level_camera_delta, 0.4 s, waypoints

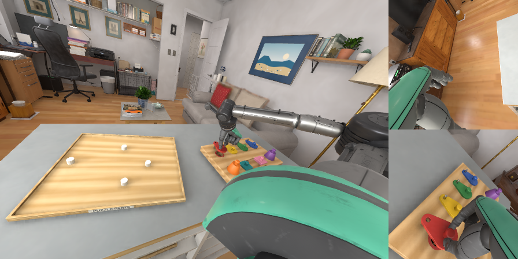R 213 328 501, -1 100 1, 78 0 62, 6, tips 15 31 124, 16 60 125, 7 45 63, -10 43 56, -22 42 51. L -391 29 -84, 0 100 0, 81 0 -58, 96, tips 15 12 123, 21 -106 124, 4 -106 125, -13 -107 122, -28 -104 102. Base. Head -55 20. Camera 414, 10 47 87, 98 -21 0

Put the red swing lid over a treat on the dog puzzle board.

R500511499500501500494t501510497i501491497m500500501r500499500l501500501 L500500500500500500500 B500500500
